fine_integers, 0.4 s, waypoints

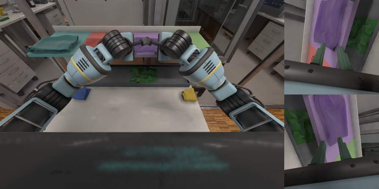R 609 -79 1166, 85 20 -49, 50 -1 86, 30. L 608 42 1166, 84 -22 -49, -50 1 -86, 30. Base. Head 0 52. Camera 84 0 1437, 62 0 -78, 0 -100 0
60913,-7876,116646,15403,17151,11036,2995,60834,4203,116582,-15227,17416,-11137,3036,0,0,0,-12,8992

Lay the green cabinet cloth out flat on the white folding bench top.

60903,-7870,116590,15405,17153,11035,2995,60889,4273,116608,-15231,17418,-11136,3036,-3819,431,-66,-5,8976
